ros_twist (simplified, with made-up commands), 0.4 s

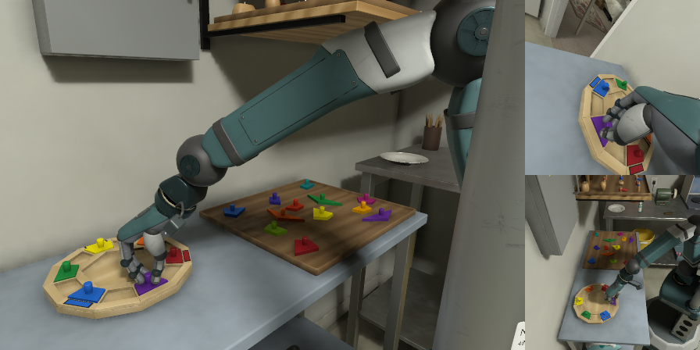R 325 442 39, 6 -4 -100, 45 89 -1, 8, tips 16 33 125, 24 56 125, 6 57 124. Base. Camera -216 356 367, 94 -20 -28, -20 -98 1

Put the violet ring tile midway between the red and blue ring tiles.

twist: {linear: {x: 0.000, y: 0.000, z: 0.000}, angular: {x: 0.00, y: 0.00, z: 0.00}}
gripper: {position: 0.025}
thumb: {thumb_x: -0.003, thumb_y: -0.014, thumb_z: 0.000}
index: {index_x: 0.000, index_y: 0.023, index_z: 0.000}
middle: {middle_x: 0.000, middle_y: 0.019, middle_z: 0.001}
cmd_vel: {linear: {x: 0.000, y: 0.000}, angular: {z: 0.000}}
